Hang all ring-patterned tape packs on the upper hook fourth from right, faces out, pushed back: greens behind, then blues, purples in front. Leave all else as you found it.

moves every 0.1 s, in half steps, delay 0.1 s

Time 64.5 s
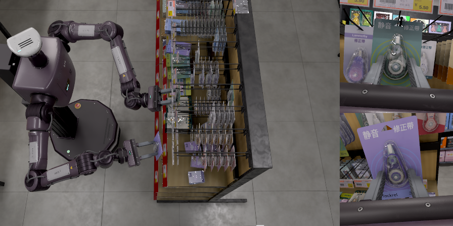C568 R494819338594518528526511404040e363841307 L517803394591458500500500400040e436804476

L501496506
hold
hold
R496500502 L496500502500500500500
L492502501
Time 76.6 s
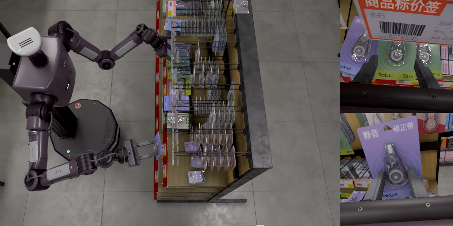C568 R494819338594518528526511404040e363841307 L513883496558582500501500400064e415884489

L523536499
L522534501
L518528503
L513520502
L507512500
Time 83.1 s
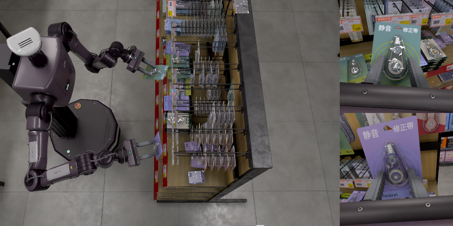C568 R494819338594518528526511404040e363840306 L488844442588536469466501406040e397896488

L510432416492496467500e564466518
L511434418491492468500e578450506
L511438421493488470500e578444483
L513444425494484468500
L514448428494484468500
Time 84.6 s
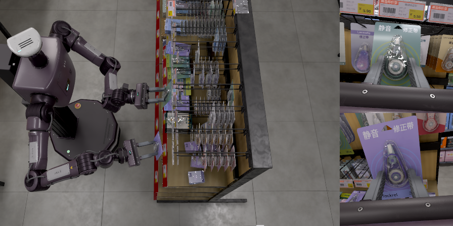C568 R494819338594518528526511404040e363840306 L503802394596474496495500400040e427858461

hold
hold
L500490503
L503482500
L501480498
L501484498
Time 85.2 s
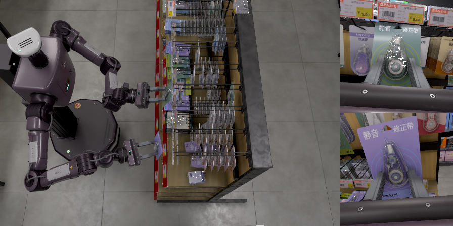C568 R494819338594518528526511404040e363840307 L504800394596474496495500400040e428857460

L504492501e506490499
L508500503e508490506
L510504503e508490509
L510504503e507492508
L512506504e504496505
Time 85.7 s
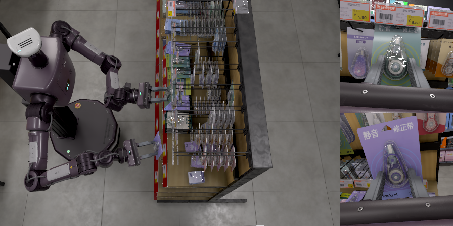C568 R494819338594518528526511404040e363840306 L507800393596474495495500400040e430854462

L514506505
L508502503
hold
hold
hold
hold
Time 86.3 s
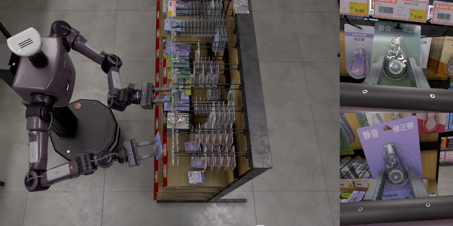C568 R494819338594518528526511404040e363840306 L509801393596474495495500400040e430854462

L496498505
hold
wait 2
L499498504499500494500
L505500506500498490500
L510502507500498487500
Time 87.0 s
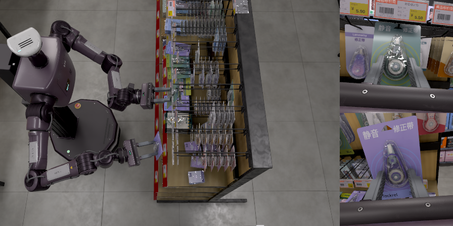C568 R494819338594518528526511404040e363840306 L510801394596471496496500400040e430855463

L511502506500498487500
L511502506500496487500
L511502506500496487500
L514500505501498488500
L516500505500498490500
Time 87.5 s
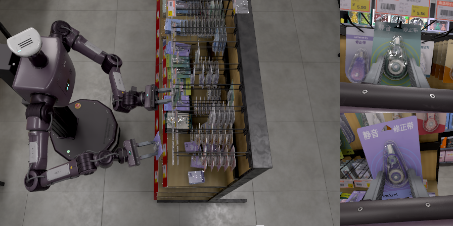C568 R494819338594518528526511404040e363840306 L514802394591459498498501400040e430855463

L518500506498496489500
L515498506498496489524
L508498506
hold
hold
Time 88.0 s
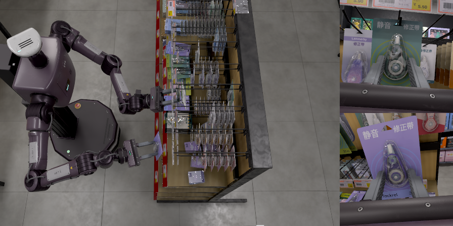C568 R494819338594518528526511404040e363840306 L518802394588452500500501400048e430854462

hold
hold
hold
Le512478504
L498498503e524456515
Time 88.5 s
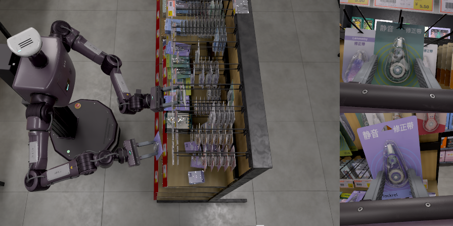C568 R494819338594518528526511404040e363840306 L518802394588453500500501400064e431852462

Le524450518
Le521450515
Le518448513
Le513450512
Le512448511
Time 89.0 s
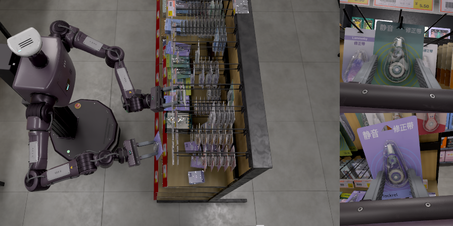C568 R494819338594518528526511404040e362840306 L518802394588452500501501400064e437838468

Le510446510
Le504444511
Le506448509
Le501452508
Le501454508
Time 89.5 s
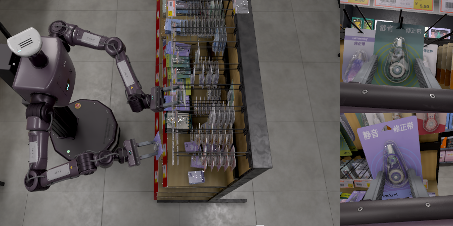C568 R494819338594518528526511404040e362840306 L518803394588452500501500400064e438822471

Le497458508
Le495462506
Le495466506
Le494468505
Le495476504
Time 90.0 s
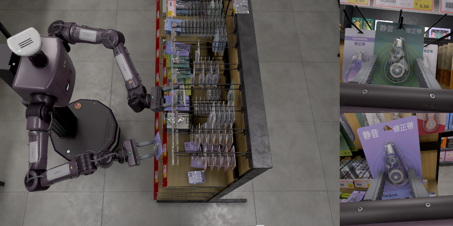C568 R494819338594518528526511404040e362840306 L518803394588452501501501400064e437809474

Le494480501
Le494482498
L488502503
L463514503e496488499
L444530508500502503500
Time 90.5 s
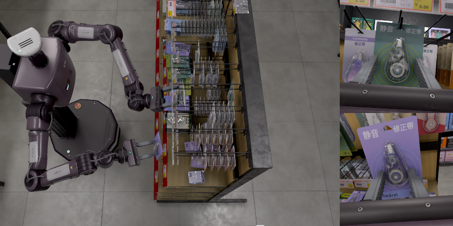C568 R494819338594518528526511404040e362840306 L515804394588453500501501400064e435803475

L438542524502504511500
L449550542502506521500
L467550558504510528500
L480546567505512531500
L485544571505514534500
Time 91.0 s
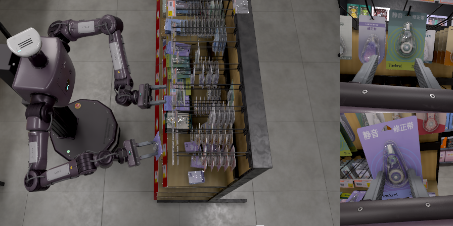C568 R494819338594518528526511404040e362840306 L503816404595469493494503400064e437803495

L485544571505514534500
L482544571505514534500
L482542568506514532500
L484540568506512529500e469622592
L487540568504510528500e458616566
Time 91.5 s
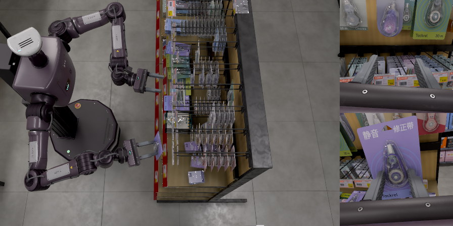C568 R494819338594518528526511404040e362840306 L499829422598501479479504402064e433831526

L488540573504508528500e456608549
L489544582503508530500e454596535
L490548590505506531500e459572529
L491554596506504529500
L493554597504502528500
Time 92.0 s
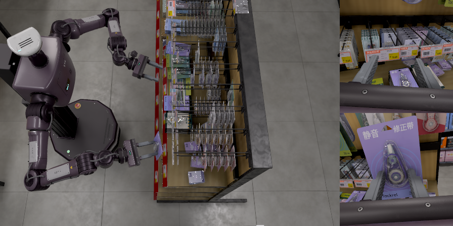C568 R494819338594518528526511404040e362840306 L496841444592528472470501405064e420852538

L497552598505500526500
L497548598505498524500
L500548597503496522500
L503548597503494520500
L504548595504494518500
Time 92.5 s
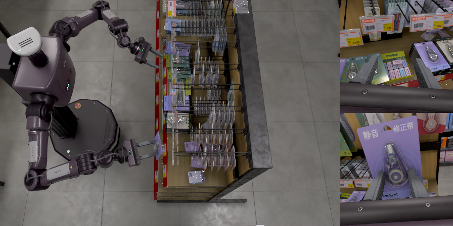C568 R494819338594518528526511404040e362840306 L496856471583549474471498404064e405849553

L507546595505492516500
L507546595504492515500e457474528
L507548595504492515500e458474526
L507546595504492515500e467482518
L507546595505492516500e474486515
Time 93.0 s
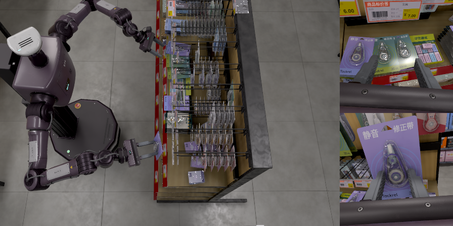C568 R494818338594518528526511404040e362840306 L499869497576563482479498402064e393843561

L507548595505492516500e483486510
L522548584503492512500
L543550567502494511500
L550542540502496507500
L548528513
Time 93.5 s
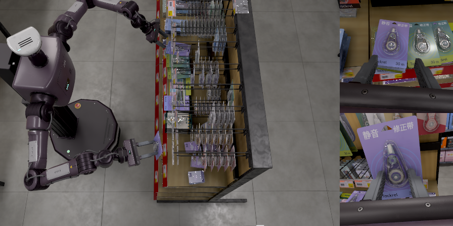C568 R494818338594518528526511404040e362840306 L506883519568572489485499401064e394844560

L532512501
L511502498500500500500
hold
hold
hold
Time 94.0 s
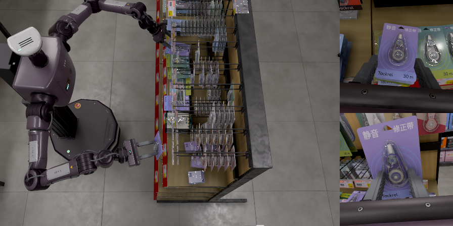C568 R494818338594518528526511404040e362840306 L512886519568573489485499401064e398847558

hold
hold
L498498499
L498498499
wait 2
L514516495
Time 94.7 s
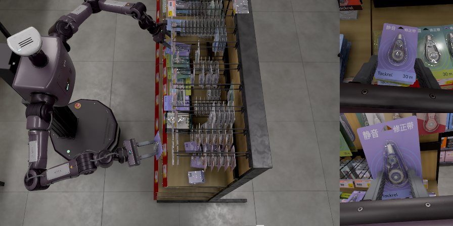C568 R494818338594518528526511404040e362840306 L512886519568573489485499401064e398847558

L529532491
L530536490
L525528493
L518522496
L515516496
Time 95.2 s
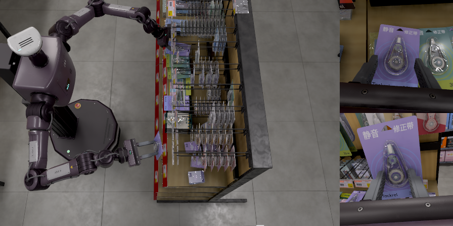C568 R494819338594518528526511404040e362840306 L520894517567573489485499401064e403852553

L508508499
L500500500502498501500
hold
L497498500500500500469
hold
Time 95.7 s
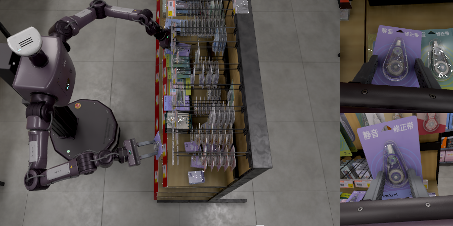C568 R494819338594518528526511404040e362840306 L521896517567573490486500401064e405852552

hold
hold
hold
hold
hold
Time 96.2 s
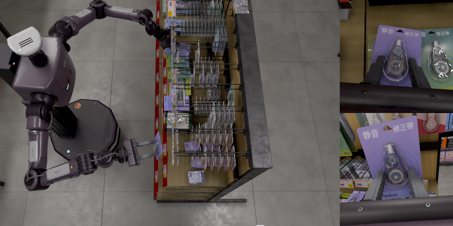C568 R494818338594518528526511404040e362840306 L521896517567573490486500401041e405852552

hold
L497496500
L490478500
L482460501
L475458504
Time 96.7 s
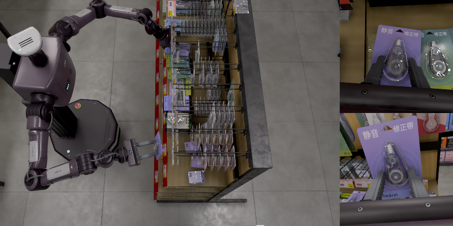C568 R494819338594518528526511404040e362840306 L520891517567573490486500401040e404851553

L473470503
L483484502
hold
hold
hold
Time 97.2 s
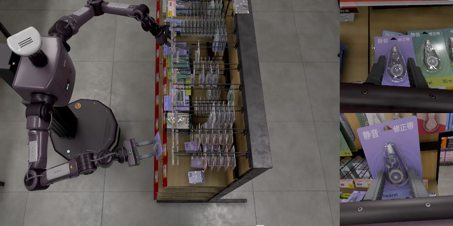C568 R494819338594518528526511404040e362840306 L516887517567573490486500401033e402849555

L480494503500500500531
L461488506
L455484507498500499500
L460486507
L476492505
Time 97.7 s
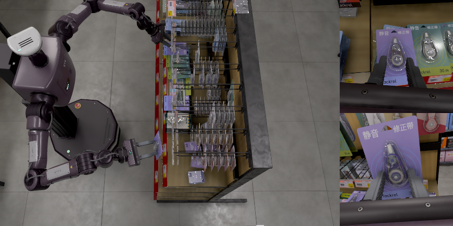C568 R494818338594518528526511404040e362840306 L508885518568573490486499401044e395846559

hold
hold
hold
hold
hold
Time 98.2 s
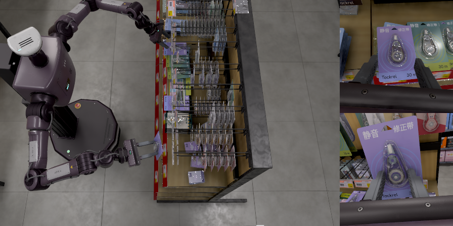C568 R494818338594518528526511404040e362840306 L507885518567573490486499401064e395845560

hold
hold
L503508500501492498500
L508518496501484498500
L513526492500480500500
L519530494500480500500
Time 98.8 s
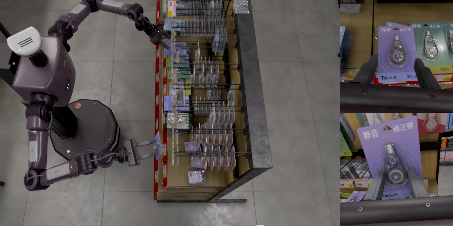C568 R494818338594518528526511404040e362840306 L509888518568573495494500400064e397848558

L522530497
L523526499500496500500
L517520500
L513512500501500498500
L507506500
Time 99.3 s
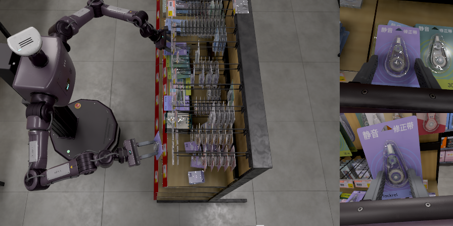C568 R494818338594518528526511404040e362840306 L515895517568573501501500400064e402853554

hold
hold
L497498500500500500469
hold
hold
hold
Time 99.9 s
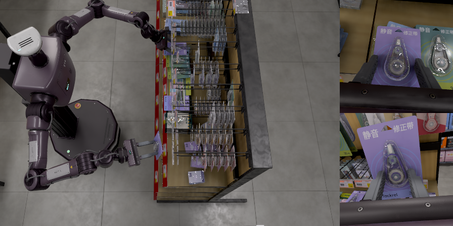C568 R494819338594518528526511404040e362840306 L516896517568573501501500400050e402853554

hold
hold
L497496500
L490478500e502488504
L483458500
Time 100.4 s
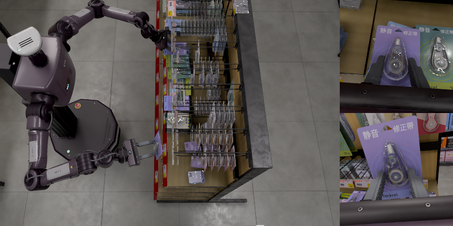C568 R494819338594518528526511404040e362840306 L515894517568573501501500400040e402852554

L474458501
L474468501
L483484502
L494494501
hold
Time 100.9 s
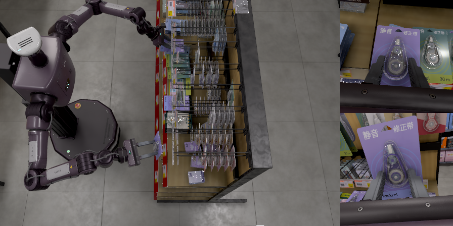C568 R494819338594518528526511404040e362840306 L511887517568573501501500400040e400849556

hold
L485478474500500493500
L473460445501500486500
L478462422500500487500
L493472405499500492500
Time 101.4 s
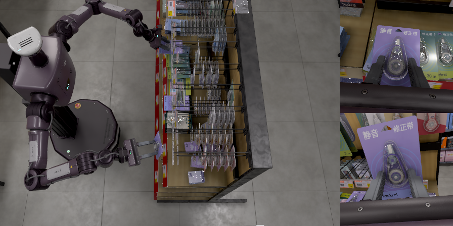C568 R494818338594518528526511404040e362840306 L507881507574568501501500400040e401850555

L505482396
L510490393499500502500
L510494393500498503500
L507496393500498503500e575510416
L506498395500500503500e566502414
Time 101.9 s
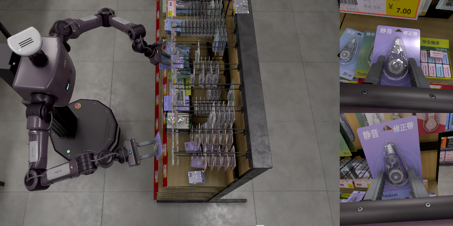C568 R494819338594518528526511404040e362840306 L510879477573568501502500400040e420856536

L507500400499500504500e557500413
L508500399499500504500
L509496394500500503500
L510496393500500503500
L510494393
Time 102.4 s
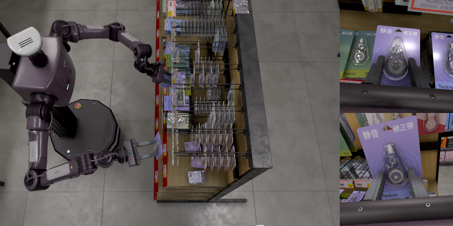C568 R494819338594518528526511404040e362840306 L513879444571571502502501400040e434855510

L510494396498500503500
L511498401
L510500420499500502500
L506504442499500502500e507476450
L505510469
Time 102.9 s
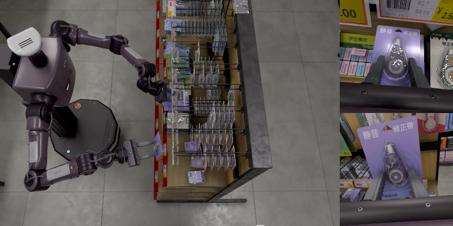C568 R494819338594518528526511404040e362840306 L516879422569573502503500400040e438849489

L506516492498500499524
L502512501
hold
hold
hold
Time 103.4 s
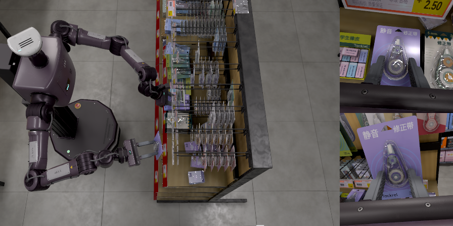C568 R494819338594518528526511404040e362840306 L517882421569572501503500400060e438849489

hold
L495496504
L479480505
L462464504e491520478
L464466515500500503500e475566464
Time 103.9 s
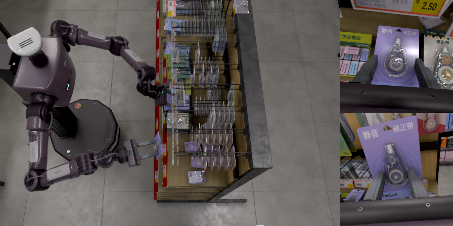C568 R494819338594518528526511404040e362840306 L512877421569572501502499400064e437851487

L479482542e457592468
L491500566501500506500e455586484
L494506585501500506500e457570498
L495512601501500506500e458560509
L497514608501500506500e462552514
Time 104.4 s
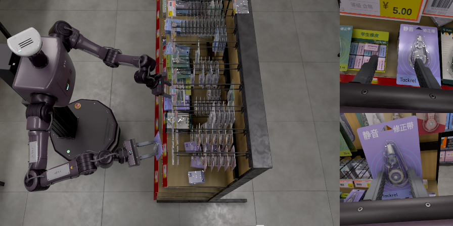C568 R494819338594518528526511404040e362840306 L511877439565576501501500400064e425873482

L497512608500498507500e463544513
L497512608500498507500e468536513
L500514607501500506500e474526518
L500516607501500506500e480522520
L500516607501500506500e482516517
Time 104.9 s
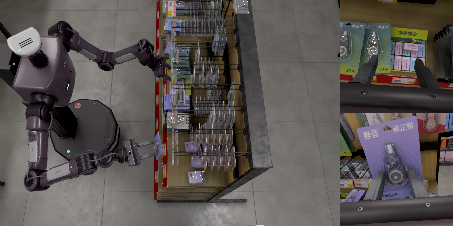C568 R494819338594518528526511404040e362840306 L512883472559580500502499400064e416884485

L500516604500500507500e490508513
L499514602500500507500e496504512
L499512589501500506500
L501510573502500504500
L501504546
